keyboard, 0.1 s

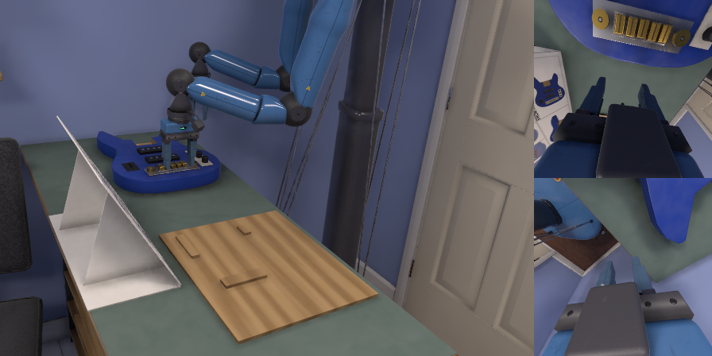R -206 543 1784, 0 100 0, -100 0 0, 33. L -205 543 1331, -1 100 0, 86 1 51, 60. Base. Camera 652, 3 40 92, 100 -7 0

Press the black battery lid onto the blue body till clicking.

L> d5 s3
